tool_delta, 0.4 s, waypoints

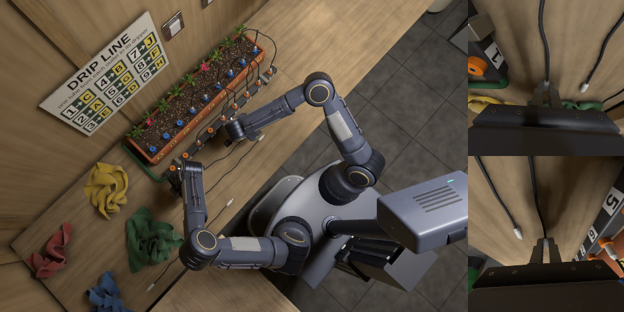R 85 1271 401, 33 87 35, -71 -1 70, 11. L -233 1279 110, -38 87 -30, 64 1 -77, 11. Base. Camera 1307, 0 98 21, 100 0 0

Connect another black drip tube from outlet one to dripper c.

R490492453496515515489 L492487437501517493489 B500500500
